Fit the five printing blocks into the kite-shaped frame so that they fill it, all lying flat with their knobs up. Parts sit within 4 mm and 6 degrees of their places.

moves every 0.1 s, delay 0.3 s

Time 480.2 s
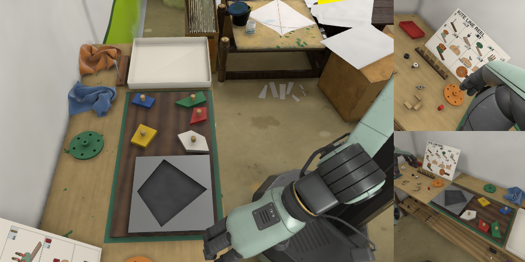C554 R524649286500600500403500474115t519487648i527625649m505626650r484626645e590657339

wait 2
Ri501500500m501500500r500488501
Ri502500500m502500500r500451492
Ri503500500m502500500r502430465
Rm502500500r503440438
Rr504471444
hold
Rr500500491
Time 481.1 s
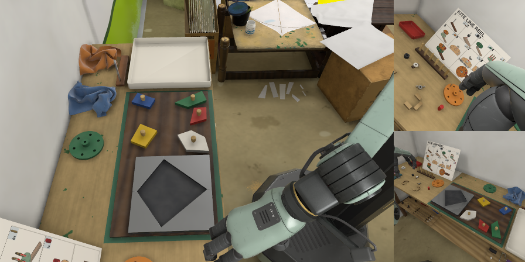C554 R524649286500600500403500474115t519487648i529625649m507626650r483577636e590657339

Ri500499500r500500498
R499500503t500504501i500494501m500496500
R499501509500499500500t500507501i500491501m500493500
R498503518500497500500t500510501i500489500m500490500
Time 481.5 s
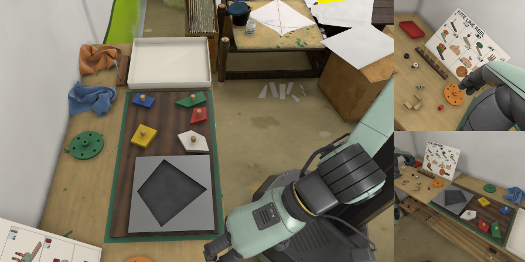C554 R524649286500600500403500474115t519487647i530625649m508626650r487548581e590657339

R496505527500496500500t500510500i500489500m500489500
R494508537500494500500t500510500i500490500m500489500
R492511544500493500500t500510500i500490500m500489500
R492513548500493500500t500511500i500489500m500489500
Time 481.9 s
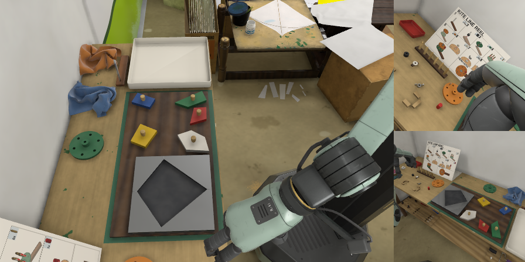C554 R524649290500600500404500472104t520494649i530615650m508619650r487548580e590658342

R492515550500493500500t500512500i500489500m500489500
R492516551500492500500t500511500i501495500m500489500
R492516552500492500500t500509500i500495500m500495500
R492517551501493500500t500503500i500496500m500495500
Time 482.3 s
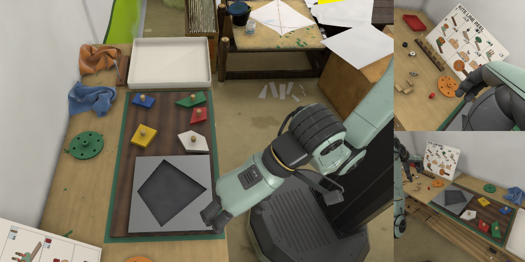C554 R520654308500600500407500463078t520507649i530602650m508605650r487548580e593662354

R492518550501493500500t500502500m500497500
R492519550501493500500t500502500r500500499
R492519551500493500500t501514498i500493499m500493498r500500497
R492519551500492500500t500502500i501500500m500499500r499500500
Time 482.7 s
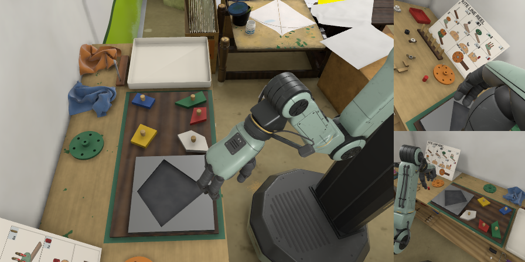C554 R517661330500600500412500452058t520518649i531594650m508595650r487548580e599665366

R492520551501492500500i500501500r500500501
R492520551501493500500t499494501
R492520551501493500500
R492520551501492500500
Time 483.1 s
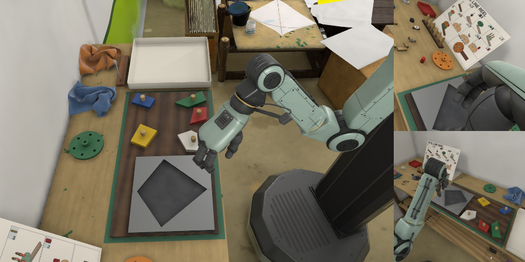C554 R513669353500600499419499442044t520526648i531589650m508589649r487548578e602666373

R491520550501492500500
R492521550501493500500
R492522551501493500500
R492522551501493500500
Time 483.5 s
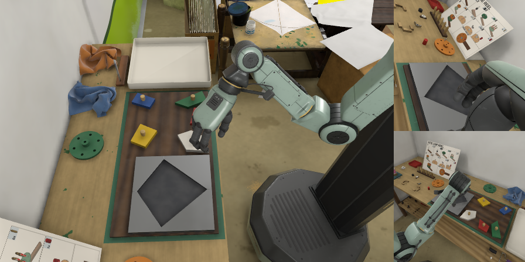C554 R510678375500600499426499432052t519521649i530592650m508592650r487548580e599665379

R492521550501493500500
R492521549501493500500
R492521548501493500500
R493519543501493500500
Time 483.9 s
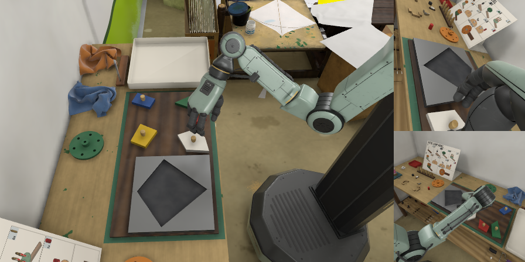C554 R506688398500600499435499424052t519520649i530592650m508592650r487548580e593663388

R495515535501494500500
R496511525502496500500
R497507516
R499503508501499500500
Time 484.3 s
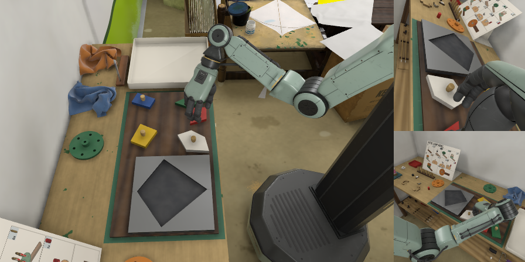C554 R503697419500600499444499417052t519520649i530592650m508592650r487548580e584657399

hold
hold
R500500500
Rt500502500
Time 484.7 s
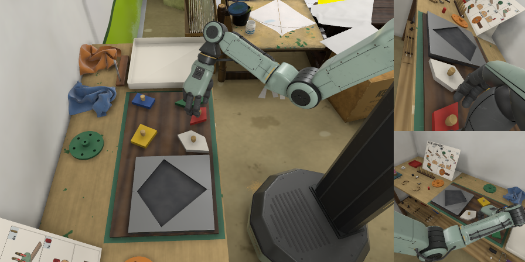C554 R502701427500600500447500415052t519520649i530592650m508592650r487548580e581654404

R499501500t500505500i500496500m500496500
R497501500t500509500i500493500m500493500
R497504500t500511500i500490500m500490500
R498508500t500511500i500489500m500489500
R499512500t500511500i500489500m500489500
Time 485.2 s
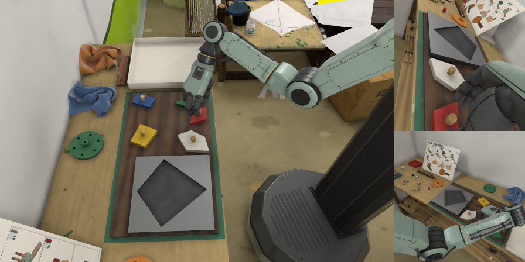C554 R501701427500600500447500415047t520523649i530590650m508590650r487548580e581654404

R499513500t500510500i500489500m500489500
R500511500t500504499i500497499m500498499r500500499
R501506500t501515495i499492498m500492497r500500497
Rt500501500i500497500m500498500r499500500
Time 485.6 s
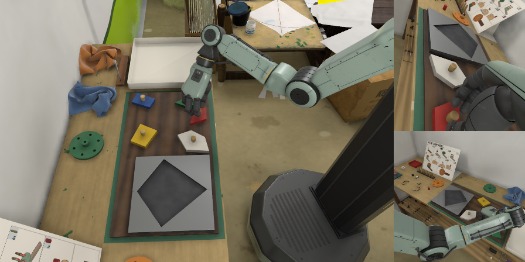C554 R500705427500600500447500415021t520537649i531576650m508576650r487548580e580654404

R500500500t501506498i500496499m500496499r499500500
Rt502516495i499491497m500493497r500501498
Rt502519493r501500496
Rt502517494i498491497m500493497
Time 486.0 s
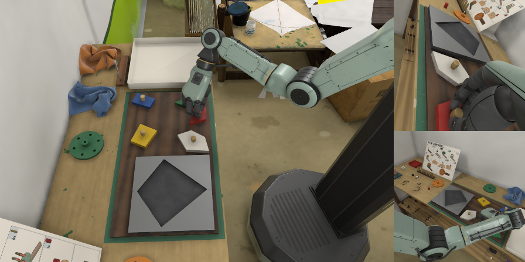C554 R500707427500600500447500415010t520542648i531572650m508571649r486548579e580654404

Rr500500497
R500494500t502514495r500500497
R500485500m499494498r500500497
R499478497500503500500t501513496r500501497
R497474493500506500500i499492497m500495498r500501497
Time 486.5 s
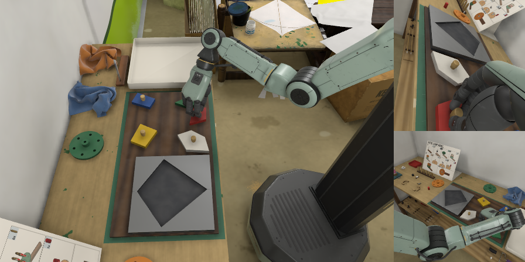C554 R500707427500600500447500415007t520544647i531571649m508570648r487548575e580654404

R494476486500511500500m500495498r500501497
R490480480500517500500t502515495i498491497m500494498r500501497
R487488473500524500500t502517494i498490497m500493497
R484493467500529500500r499502499
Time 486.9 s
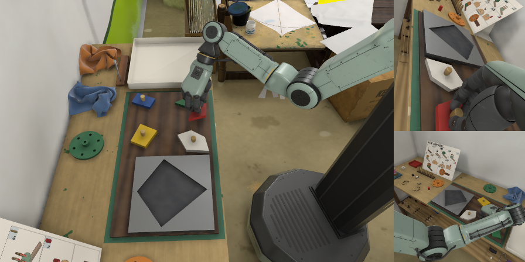C554 R500699426500600500443500418007t520544648i531571649m508570649r487549571e581655403

R483497464500531500500t502516495
R483499464500532501500t502515495i498491497m499494497r500501499
R484500466500531501500t501513496i498492497m499495498
R485500468500529501500t501511496
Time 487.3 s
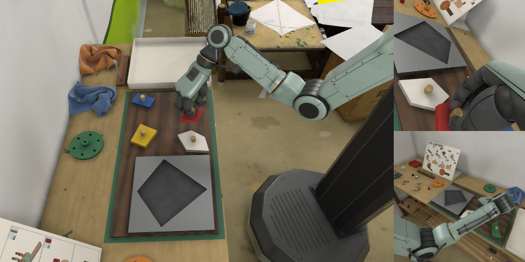C554 R494693415501600500419501442007t520544648i531571650m508570649r487551568e586659394

R485500469500527501500t501510497i498493498m500496499
R485501469500527501500
R485500469501527501500
R486500469501527500500t501509497
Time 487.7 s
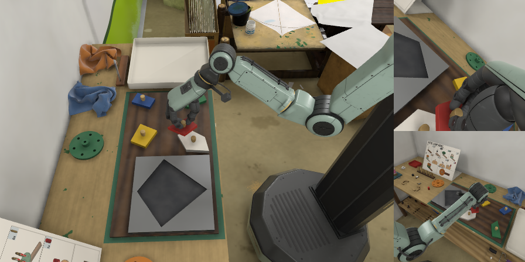C554 R487692400501600500401501484007t520544648i531571650m507570649r487552567e592663383

R485500469500527500500t501508498i499493498m500497499
R484500469500527501500t501507498i499494498
R485500468500528500500m500498499
R484500467500529500500t501506498i499496498
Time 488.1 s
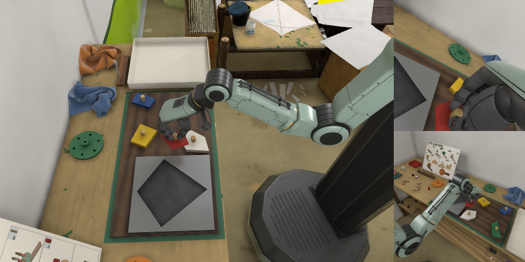C554 R481692386500600500403500526008t520544648i530571650m508570649r487552567e592663376

R483500466500530500500t501505499m500499499
R483500464500532500500
R483499465500530500500t501509497i499494498m500497498
R485499469500527500500t501511496i499493498m500496498
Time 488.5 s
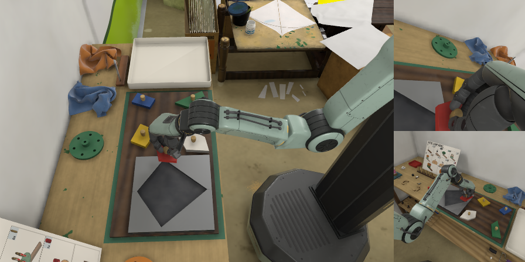C554 R474692372500600500423500564008t520543648i530571650m507570649r487552567e582660367

R487500473500525500500
R488502477500521500500t501512496i499492497m500495498
R490505480500518500500t501514496i498491497
R492511483500514500500m500494498
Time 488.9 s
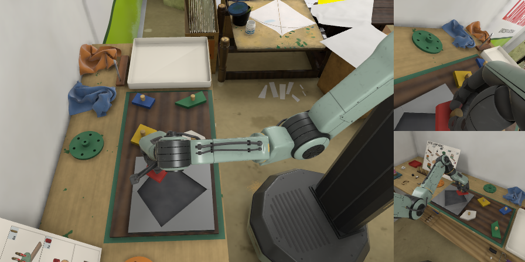C554 R467693357500600500459500591008t520544648i531571649m507570649r487552567e565649356

R494518488499510500500t502514495i498491497
R497518494499506500500t502513496m500495498
R499509498t501511496i499492497m500496498
Rt501510497i499492498
